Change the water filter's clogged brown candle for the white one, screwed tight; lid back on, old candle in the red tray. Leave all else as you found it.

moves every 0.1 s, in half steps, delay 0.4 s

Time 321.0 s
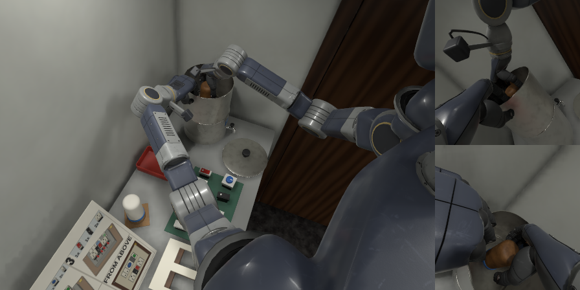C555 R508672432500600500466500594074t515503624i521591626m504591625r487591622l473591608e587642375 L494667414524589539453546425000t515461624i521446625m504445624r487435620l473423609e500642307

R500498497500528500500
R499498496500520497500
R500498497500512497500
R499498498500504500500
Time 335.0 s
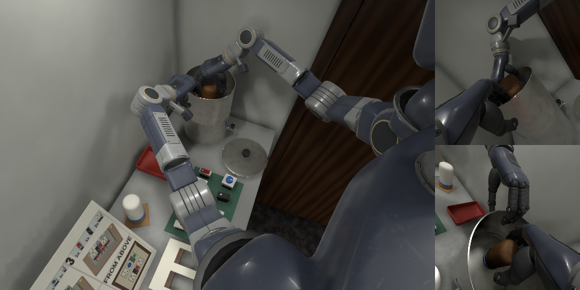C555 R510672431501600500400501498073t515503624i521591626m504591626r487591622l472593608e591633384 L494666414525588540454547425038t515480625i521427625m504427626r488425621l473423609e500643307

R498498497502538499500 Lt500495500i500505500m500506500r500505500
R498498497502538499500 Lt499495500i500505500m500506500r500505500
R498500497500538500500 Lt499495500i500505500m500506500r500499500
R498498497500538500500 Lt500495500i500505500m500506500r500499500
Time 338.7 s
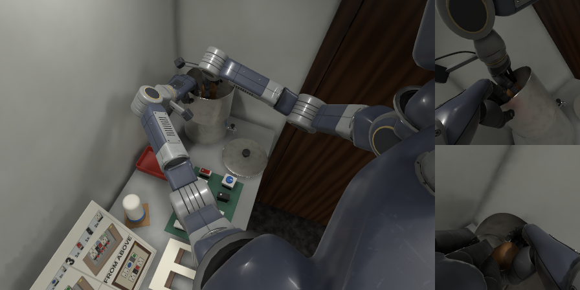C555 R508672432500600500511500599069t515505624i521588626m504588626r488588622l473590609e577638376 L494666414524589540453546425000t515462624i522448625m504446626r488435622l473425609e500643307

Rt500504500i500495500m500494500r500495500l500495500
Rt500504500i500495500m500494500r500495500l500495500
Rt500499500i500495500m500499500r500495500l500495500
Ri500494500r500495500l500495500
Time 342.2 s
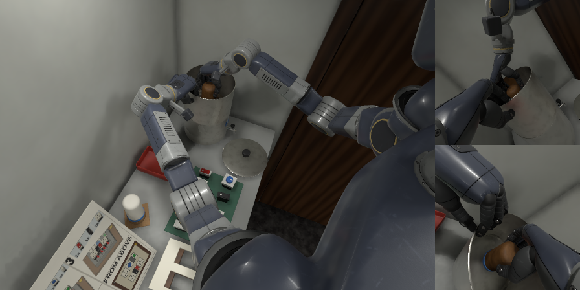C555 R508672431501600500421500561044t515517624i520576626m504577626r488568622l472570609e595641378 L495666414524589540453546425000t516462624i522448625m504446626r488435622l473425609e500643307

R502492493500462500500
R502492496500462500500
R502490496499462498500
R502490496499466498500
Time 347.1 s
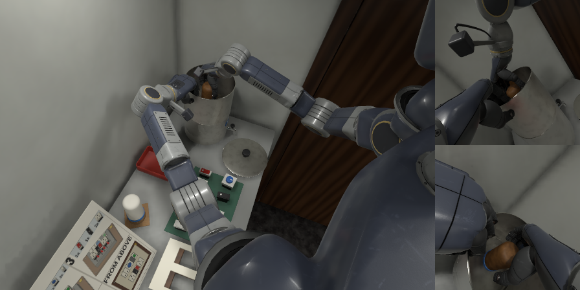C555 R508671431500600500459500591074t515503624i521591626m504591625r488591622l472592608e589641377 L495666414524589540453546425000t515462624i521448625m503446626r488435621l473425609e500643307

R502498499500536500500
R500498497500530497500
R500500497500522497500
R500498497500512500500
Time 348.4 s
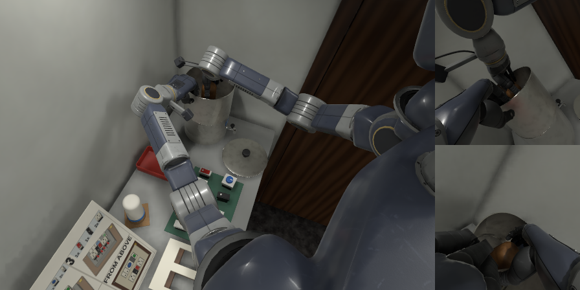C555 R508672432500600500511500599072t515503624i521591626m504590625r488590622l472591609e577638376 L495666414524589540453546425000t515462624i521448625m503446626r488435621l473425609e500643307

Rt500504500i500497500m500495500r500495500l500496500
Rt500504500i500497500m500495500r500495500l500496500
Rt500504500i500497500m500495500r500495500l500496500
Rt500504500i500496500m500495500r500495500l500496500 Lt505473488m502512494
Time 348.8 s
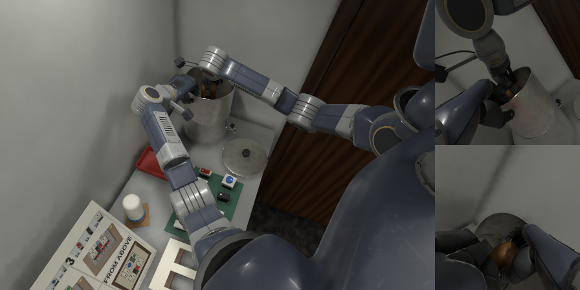C555 R508672432500600500511500599061t515510624i521587626m504583625r488585622l472583609e577638376 L495666414524589540453546425000t515462624i521448625m503446626r488435621l473425609e500643307

Rt500499500i500496500m500500499r500495500l500495500
Ri500496500r500494500l500496500
Ri500495500r500494500l500495500
Ri500495500r500494500l500495500 Lm499511495l500503500
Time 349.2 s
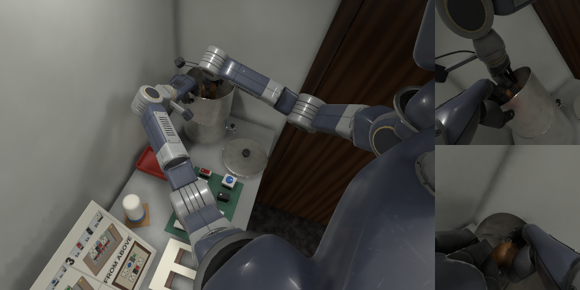C555 R508672432500600500511500599052t515514624i521583626m504578626r488578622l472578609e577638376 L495666414524589540453546425000t515462624i521448625m503446626r488435621l473425609e500643307

Rt500502500i500499500r500501500l500502500
Rt501516498i500492499m500497500
Rt502531493i500484497m501493499r500504500
Rt503540488i499478495m501489498
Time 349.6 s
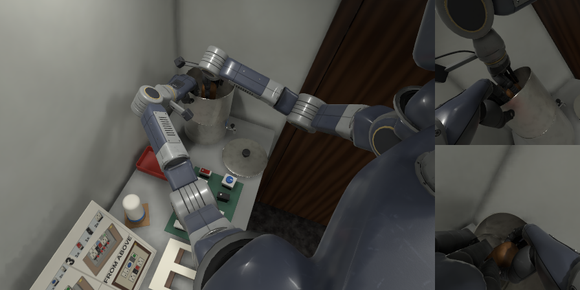C555 R508672432500600500511500599051t515513624i521578626m504578625r488571622l472572609e577638376 L494666414524589540453546425000t515462624i521448625m506446626r488435621l473425609e500643307

Rt503538488i499478494
Rt504539487i499475493m500486496r500497500l500498500
hold
Rm500486497
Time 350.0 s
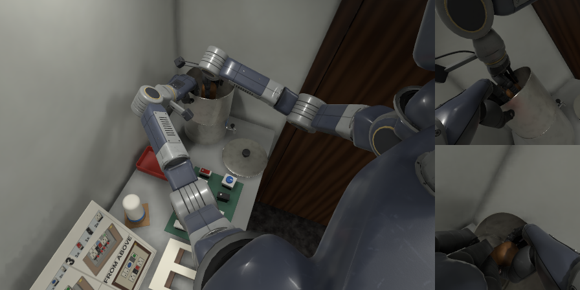C555 R508672431500600500511500599046t515516624i521577626m504578625r488572622l472574609e577638376 L495666414524589540453546425000t515462624i521448625m504446627r488435621l472426609e500643307

hold
hold
R500498497500492500500
R500498497500482500500
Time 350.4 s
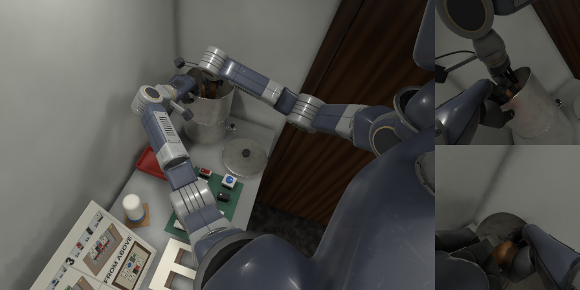C555 R508672431500600500511500599045t515518624i522577626m503577625r488570622l472572609e577638376 L495666414524589540453546425000t515462624i521448625m504446627r488435621l472426609e500643307

R500498497500472500500e524502504
R500496497500466500500
R500496497500462500500
R502496496501462502500
R502496496501462502500 Lt504474488i499510496m501512494l501503500
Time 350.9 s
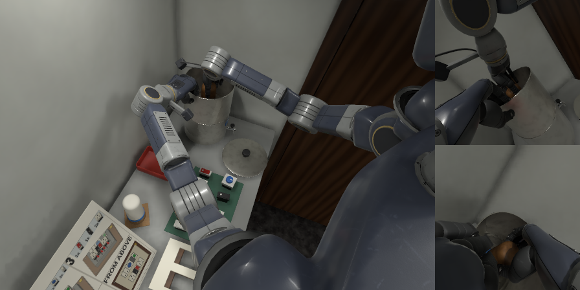C555 R508672431500600500502500600045t516518624i521577626m503577625r488570622l472572609e578639376 L495666414524589540453546425000t515462624i521447625m504446627r488435621l472426609e500643307

R502496496500462500500
R502496496500462500500t501538487m501486496
R502496496500462500500
R502496496500462500500e523494507
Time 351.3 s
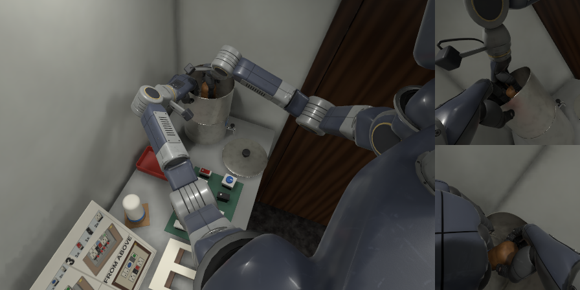C555 R508672431500600500474500597044t517518624i521577626m503577625r488570622l472572609e585641377 L495666414524589540453546425000t515462624i521447625m504446627r488436621l472426609e500642307

R502496496500462500500
R503496495500462500500
R503494495500462500500
R502494496498462501500t500538488
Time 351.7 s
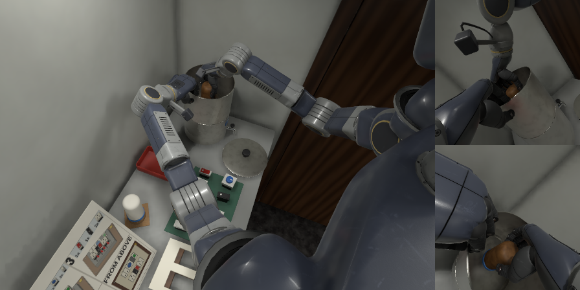C555 R508672431501600500448500585044t517518624i521577626m503577625r488570622l472572609e590642376 L495666414524589540453546425000t515462624i521447625m504447627r488436621l473426609e500642307

R502494496498462501500
R502494496500460500500
R500494497500460500500
R499496496500462500500
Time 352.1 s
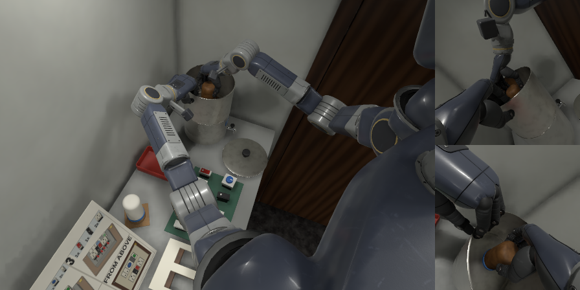C555 R509672431501600500426500567044t517518624i521578626m503577625r488570622l472572609e594640378 L495666414524589540453546425000t515462624i521448625m504447627r488436621l473426609e500642307

R502496496500462500500
R502496496500462500500
R500494497500462500500
R500494497499462498500
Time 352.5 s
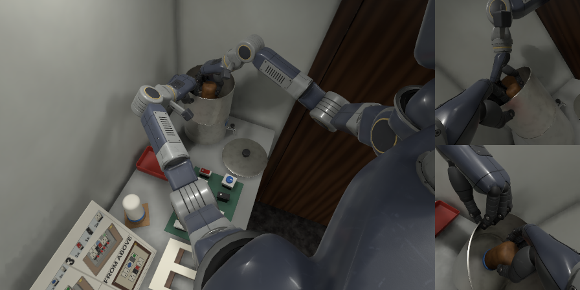C555 R509671431500600500409500542045t515518624i521577625m503577625r488570622l472572609e596638379 L495666414524589540453546425000t515462624i521448625m504447627r488436621l473426609e500642307

R502494496499464498500 Li499509496m501512493
R502494496500470500500
R502494496500478500500e490480513
hold
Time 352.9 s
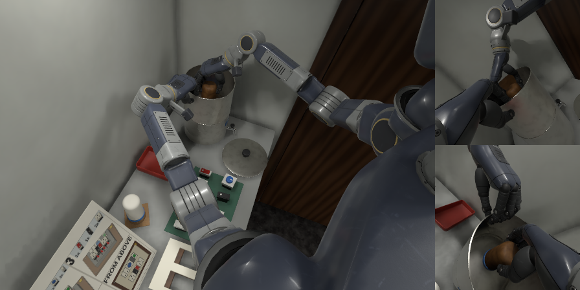C555 R509671431500600500401500514045t514518624i521577625m503577625r488570622l472572609e595635382 L495666414524589540453546425000t515462624i521448625m504447627r488436621l473426609e500642307

hold
R500496497500500500500
Rt504538487i499475494
hold
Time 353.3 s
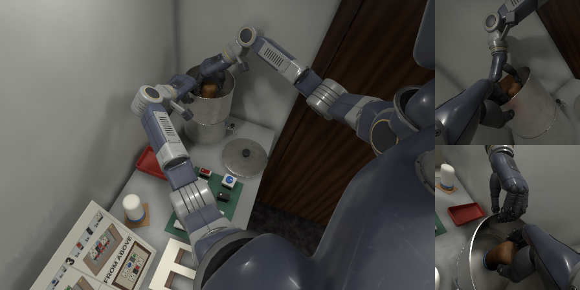C555 R509671431500600500400500494045t514518624i521577625m503577625r488570622l472572609e592631384 L494666414524589540453547425000t515462624i520447625m504447626r488436621l473426609e500643307

hold
hold
R500494497
R500492497 Li500508497
R499490496
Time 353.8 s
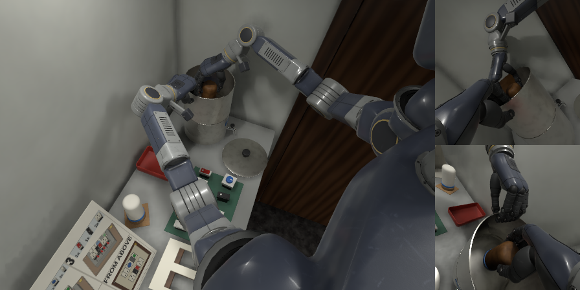C555 R509671431500600500400500494045t514518624i522577626m503577625r488570622l472572609e592631385 L495666414524589540453546425000t515462624i520447625m504447626r488436621l473426609e500643307

R499490496
R499490496
R499488496
R500488497
R500490497
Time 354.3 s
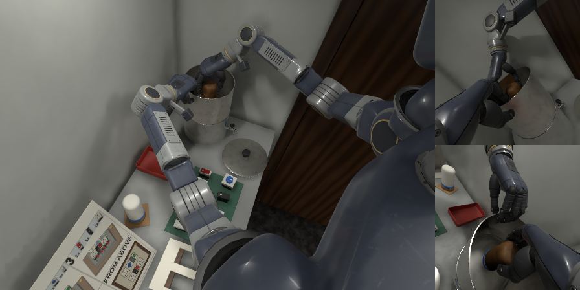C555 R509670431500600500400500494045t515518624i522577626m503577625r488570622l472572609e592631385 L495666414524589540453546425000t515462624i520447625m504447626r488436621l473426609e500643307

hold
hold
hold
Lt502487495i500505498m500506497r500503499l501501500
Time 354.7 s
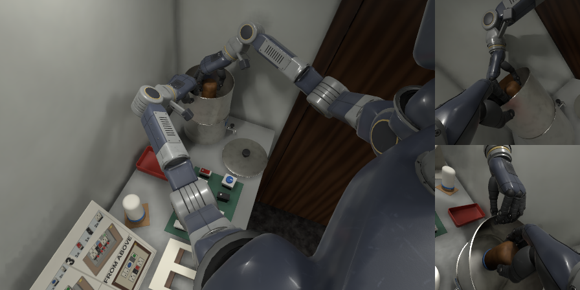C555 R509668431500600500400500494045t515518624i522577626m503577625r488570622l472572609e592630385 L495666414524589540453547425000t515462624i520447625m505447626r488436621l473426609e500643307

Rt505539487i498475494m501485495 Lt500501500i500501500m500501500r500501500l500500501
Lt500501500i500499500m500499500r500498500l500498500
Lt500502500i500497500m500497500r500497500l500497500
Lt500503500i500496500m500496500r500496500l500496500
Lt500508500i500491500m500488500r500492500l500495500
Lt500516500i500484500m500488499r500488500l499486499
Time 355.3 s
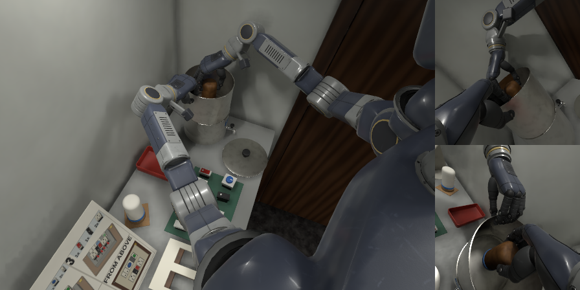C555 R509668431500600500400500494045t516518624i521577626m503577625r488570622l472572609e592630385 L495666414524588540453547425003t515464624i521446625m504446627r487436621l473425609e500643307

Lt500516500i500483500m500485498r500487500l500484498
Rt501539487 Lt500510500m500489499r500491500l500491499
Lr500497500l501501500
Lr500502500l500505502
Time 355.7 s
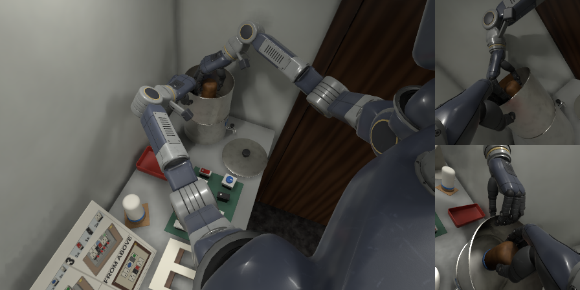C555 R509668431500600500400500494045t517518625i520577626m503577625r488570622l472572609e592630385 L494666414525588540454547425012t515467624i521441625m504440627r488431621l473421609e500643307

Lr500505500l500505501
Ll500506501
Ll500506500
Ll499503500
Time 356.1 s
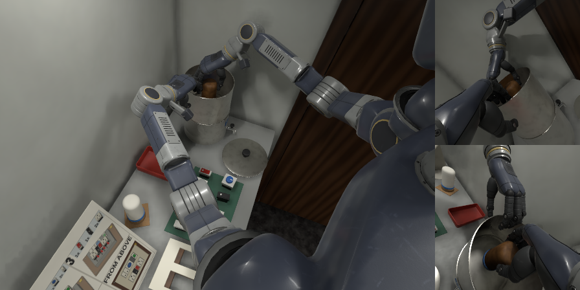C555 R509668431500600500400500494045t516518625i520577626m503577625r488570622l472572609e592630385 L494666414525588540454547425043t515482624i521425625m504424625r487418622l473409608e500643307

Ll500505500
hold
L499494496
L499490496
L499482493
L498478491
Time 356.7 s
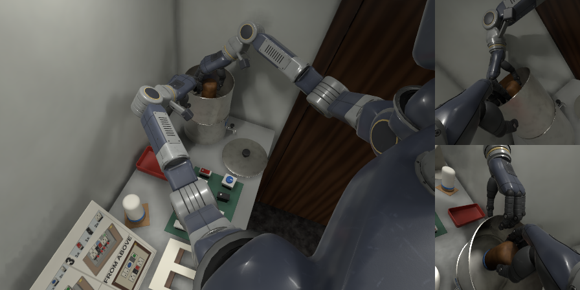C555 R509668431500600500400500494045t516518624i520577626m503577625r488570622l472572609e592630385 L494666414525588540454547425043t515482624i521424625m504424625r487423622l472419610e500643307

L495466484
L488450471
R499492496 L484444457
R499486496502504499500 L482450448
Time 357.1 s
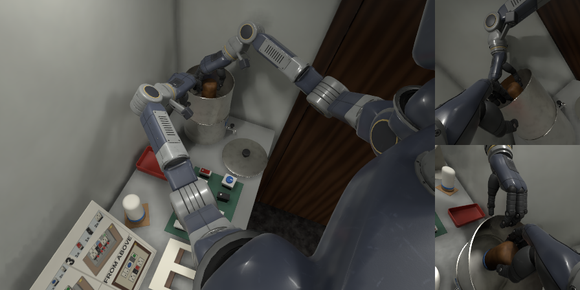C555 R509668431500600500400500494045t516518624i520577626m503577625r488570622l472572609e592630385 L494663414525588540454547425043t515482624i521424625m504424625r487423622l473421610e500643307

R500478497502508499500 L478458443
R500470497501510502500 L476460440
R500464497501512502500 L476462437500500500500
R500462497500516500500t501539487m502485495 L478462439500498500500
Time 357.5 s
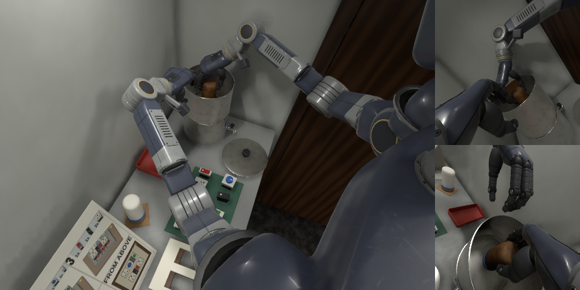C555 R509668431500600500400500494045t516518624i520577626m503577625r488570622l472572609e592630385 L492653407524588540454547425043t515482624i521424625m504424625r487423622l473421610e499644305

R499462496500516500500 L478464439502496499500
R501462494500516500500 L476464440502494499500
R502462496500518500500 L479464438500492500500
R502462496500518500500 L482464435502490499500
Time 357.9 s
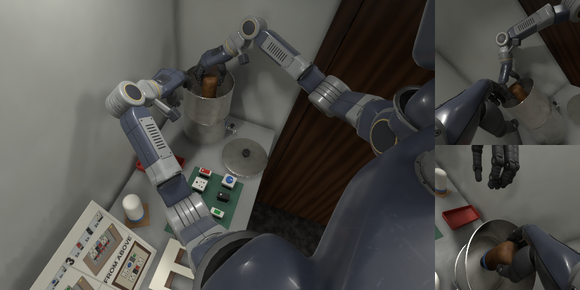C555 R509663431500600500400500501045t516518624i520577626m503577625r488570622l472572609e593630386 L487646396524588540454547425043t515482624i521424625m504424625r487423622l473421610e498648301

R501462494502518499500 L484466434502490499500
R499464496502518499500e503486508 L484468434502490499500
R499466496500518500500e503486508 L482470435502488499500
R500466497500520500500e499488506 L479472435502486499500
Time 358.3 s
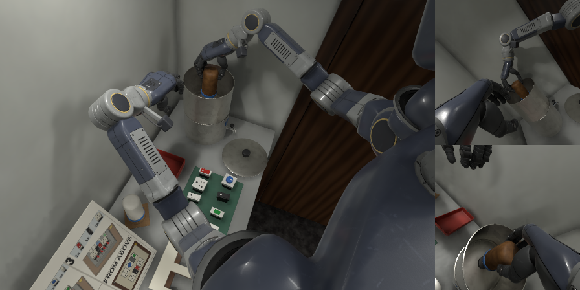C555 R509654431500600500401500516045t514518624i521577626m504577625r488570622l472572609e594628386 L482637382522588543459548423043t515482624i521424625m504424625r487423622l473421610e497651296

R499468498500520500500e497488505 L478474433500488500500e498504491
R498468497500518500500 L474474431500488500500
R496468495500518500500 L473474433502486499500
R498468497501520502500 L477474432502486499500
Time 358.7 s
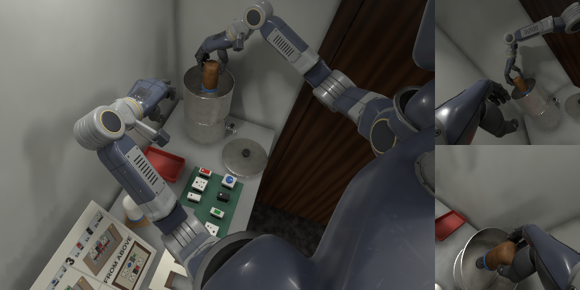C555 R509647431500600500405500530045t514518624i521577626m504577625r488570622l472572609e595626388 L477631368518587546466550420043t515482624i521424625m504424625r487423622l473421610e497654292

R499468496501520502500 L481476431500488500500
R500470497500518500500 L482480428499488498500e479502483
R500472497502518499500t504539487 L480484429499488498500e471504469
R500472497502520499500 L477484432500490500500e465504462
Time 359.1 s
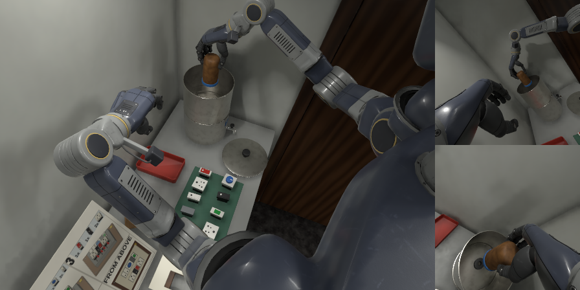C555 R508641431500600500410500544045t514518624i521577626m504577625r488570622l472572609e595624389 L472625354514586549475551417043t515482624i521424625m504424625r487423622l473421610e496655289

R499474496500520500500 L476484430500490500500e464502460
R498474497500518500500 L477486432500488500500e467502457
R499476496500516500500 L478486433500488500500e468500456
R500482497500512500500 L478486433500488500500e470498455
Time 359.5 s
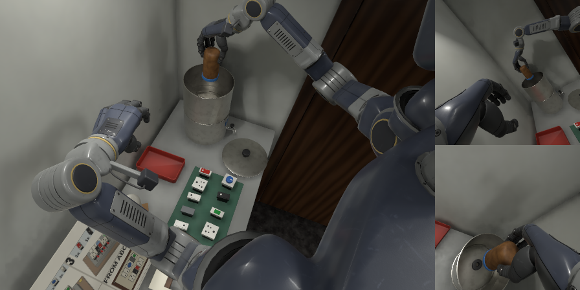C555 R508635431500600501417500556045t514518624i521577626m504577625r488570622l472572609e594622390 L467621339509586550483551415043t515482624i521424625m504424625r487423622l473421610e492656284

R502488499500508500500 L477488432500488500500e472498451
L476488430500488500500e473496450
R502496496 L474488431499486498500e475494449
L474490434499486498500e478494446
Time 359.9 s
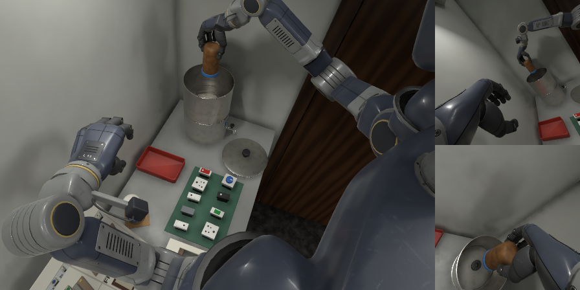C555 R508631430500600500426500567045t515518624i521577626m504577625r488570622l472572609e592619391 L461618325504586551491551414043t515482624i521424625m504424625r487423622l473421610e484656275

L475490433500488500500e481494444
L479488430500488500500e484492441
R502496499 L479488430500486500500e489492440
L477490432500486500500e496492440
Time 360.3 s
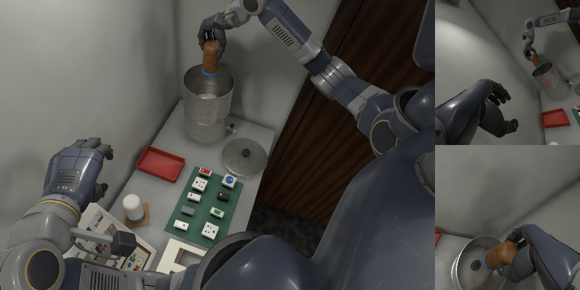C555 R508630430500600500427500569045t515518624i521577626m504577625r488570622l472572609e591618391 L455616310500586551500551414043t515482624i521424625m504424625r487423622l473421610e479656264

L479494440500488500500e501492446
L484498454500490500500e504494456
L492500471e505498471
L497498487
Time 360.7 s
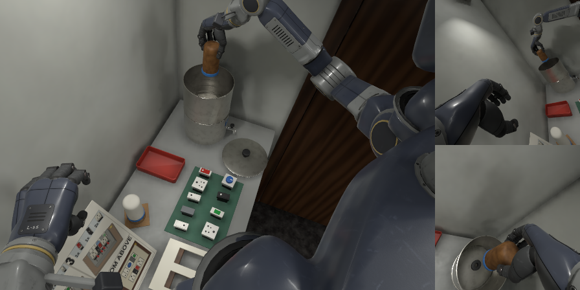C555 R508630430500600500427500569045t515518624i521577626m504577625r488570622l472572609e591618391 L450613295494586550509551414043t515482624i521424625m504424625r487423622l473421610e476655251

hold
hold
hold
hold
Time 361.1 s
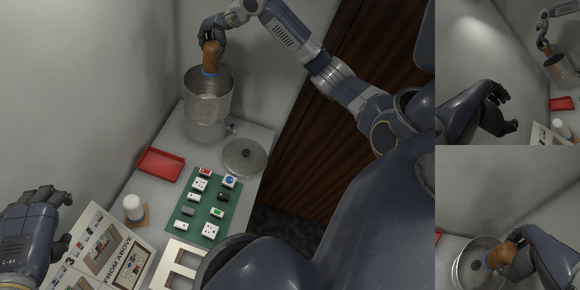C555 R508630430500600500427500569045t515518624i521577626m504577625r488570622l472572609e591618391 L446613287492586550514551415043t515482624i521424625m504424625r487423622l473421610e476654241

hold
R504496499t505539487m500485495 L504500499
hold
L503500500
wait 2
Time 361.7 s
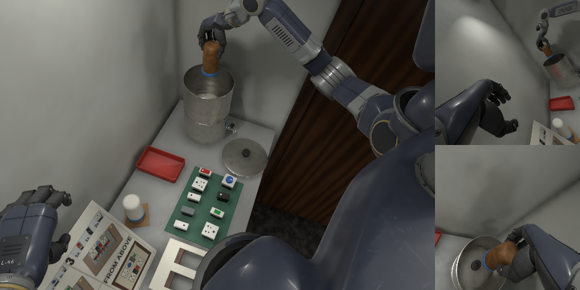C555 R508630430500600500427500569045t515518624i521577626m504577625r488570622l472572609e591618391 L446613287492586550514551415043t515482624i521424625m504424625r487423622l473421610e476653240

R499496486501504502500
R493496472502506503500t502539486i500475494
R484496457502510506500
R478496449502512506500
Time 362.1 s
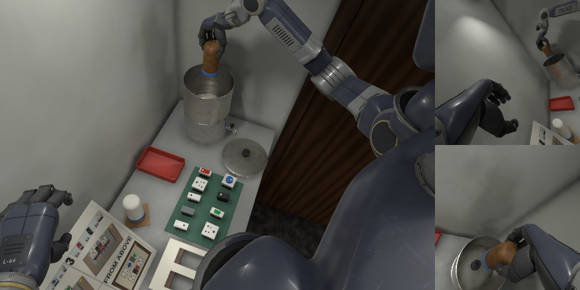C555 R508630431500600500427500569045t517518625i520577626m503577625r488570622l472572609e592618391 L446613287492586550514551415043t515482624i521424625m504424625r487423622l473421610e476654241

R476496443502514509500e485510494
R477496444503516510500t501538487e487512493
R478498446501516512500e483514491
R475500446501516512500e479516489
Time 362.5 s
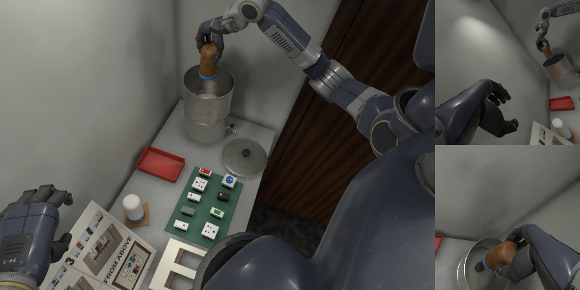C555 R505630424497600501432497573044t517518624i521577626m503577625r488570622l472572609e591620390 L447613287492586550514551415043t515482624i521424625m504424625r487423622l473421610e476654241

R475500446501516512500e476516488
R474500444503516513500e475516487
R474504447502518516500e473518485
R474510447501518517500e474522483
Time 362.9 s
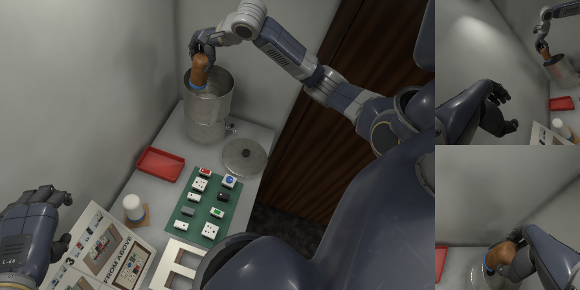C555 R499630412489599504441490580044t516518624i521577626m503577625r488570622l472572609e588623389 L446613287492586550514551415043t515482624i521424625m504424625r487423622l473421610e477654241

R474516447501518517500e476526478
R475520449502518519500e479528476
R476524453502518522500e482532474
R475528456502518522500e485534471
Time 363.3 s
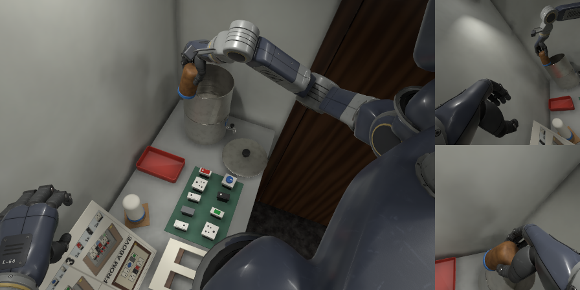C555 R493631401479598508454483587045t515518624i521577626m503577625r488570622l472572609e582627386 L446613287492586550514551415043t515482624i521424625m504424625r487423622l473421610e477654241

R479532460501516524500e491536469
R484534464503516526500e500538467
R487538467501516527500e503540465
R487542467500514526500e507540464
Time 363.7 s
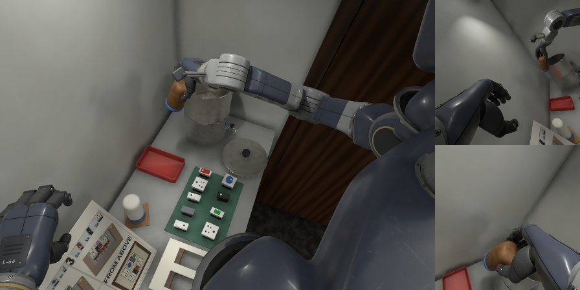C555 R486636391466593512469477592045t515518624i521577626m503577625r488570622l472572609e577633380 L446613287492586550514551415043t515482624i521424625m504424625r487423622l473421610e477654241

R489548473500512526500e513540462
R490550477501512527500e519538462
R492552483499512528500e522536463
R493552488499510528500e520532464
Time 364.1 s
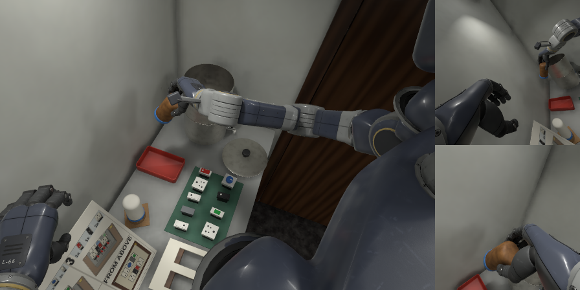C555 R481644383451585518486471595045t515518624i521577626m503577625r488570622l472572609e577642373 L446613287492586550514551415043t515482624i521424625m504424625r487423622l473421610e476654241

R495542491500508523500e518524471
R499530496501506517500e512514480
R502514499
hold
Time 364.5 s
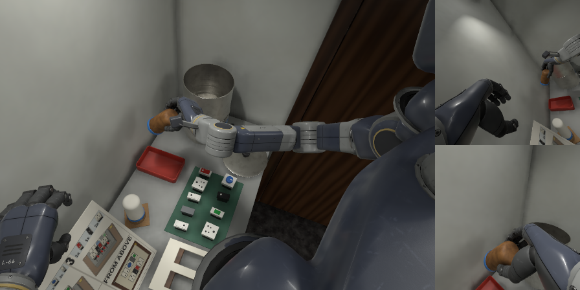C555 R477656379437574523500470595045t514518624i521577626m503577625r488570622l472572609e580650365 L446613287492586550514551415043t515482624i521424625m504424625r487423622l473421610e476654241

hold
hold
hold
R504496502
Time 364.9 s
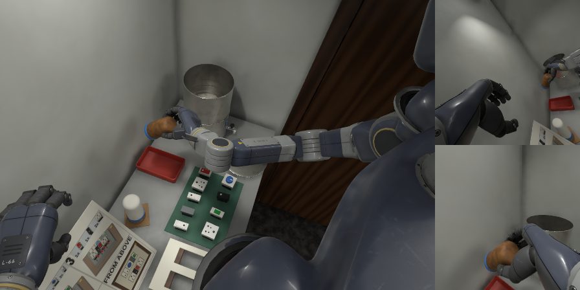C555 R476661378430567526507470595045t514518624i521577626m503577624r488570622l472572609e583654360 L446613287492586550514551415043t515482624i521424625m504424625r487423622l473421610e477654241

hold
hold
R503498500501500502500
Rt505539487i499476494
hold
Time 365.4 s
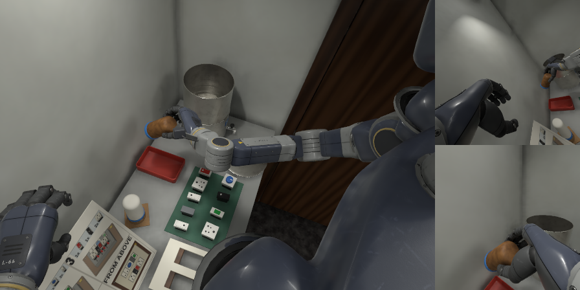C555 R476661379431567526507470595045t514518624i521577626m503577624r488570622l472572609e583654360 L446613287492586550514551415043t515482624i521424625m504424625r487423622l473421610e477654241

R504500499 L504502499
R504510499e500514500 L504512499e499514498
R503526500e498530501 L504526499e496530498
R503540500e498542501 L503540500e498542501
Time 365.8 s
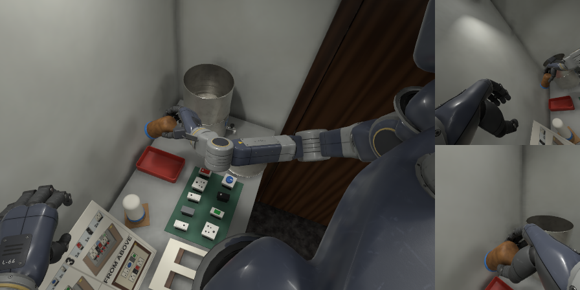C555 R476661379430567526507470595045t515518624i521577626m503577624r488570622l472572609e584654360 L446613287492586550514551415043t515482624i521424625m504424625r487423622l473421610e477654241

R503548500e500544497 L503550500e508548504
R504546499e502544496 L503550500e508546504
R503542498e500542497 L504544499e504544502
R503538498e498540501 L504538499e497540500
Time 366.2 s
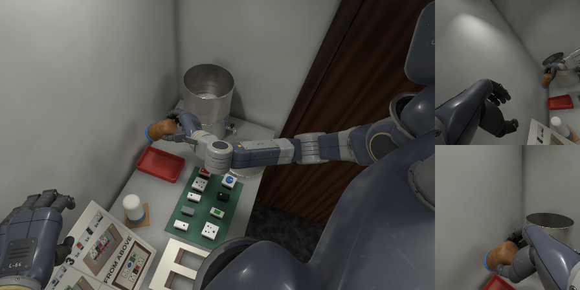C555 R476666379430567526507470595045t515518624i521577626m503577624r488570622l472572609e584657360 L446618287492586550514551415043t515482624i521424625m504424625r487423622l473421610e477657240

R503538500e498540501 L503538498e497540500
R503538500e500540500 L502540499e500540500
R503536500e498540501 L503538500e498540501
R504534499e498540501 L504536499e494538499
